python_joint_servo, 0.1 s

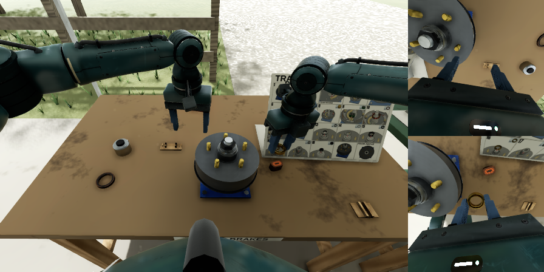R joints 99 48 -103 105 94 -82 41, 455 -210 965, 0 0 -100, 26 -97 0, 36. L joints 96 17 -94 82 96 -89 -123, 499 38 1000, 0 0 -100, 12 99 0, 74. Torso joints 407. Base. Head 0 44. Camera 111 0 1338, 72 0 -70, 0 -100 0
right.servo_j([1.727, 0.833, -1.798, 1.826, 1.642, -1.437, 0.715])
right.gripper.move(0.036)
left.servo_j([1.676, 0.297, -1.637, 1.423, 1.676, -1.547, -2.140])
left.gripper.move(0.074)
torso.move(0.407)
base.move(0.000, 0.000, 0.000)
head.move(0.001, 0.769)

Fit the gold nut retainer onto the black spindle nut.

right.servo_j([1.763, 0.711, -1.744, 1.787, 1.704, -1.495, 0.798])
right.gripper.move(0.025)
left.servo_j([1.658, 0.368, -1.652, 1.443, 1.659, -1.528, -2.034])
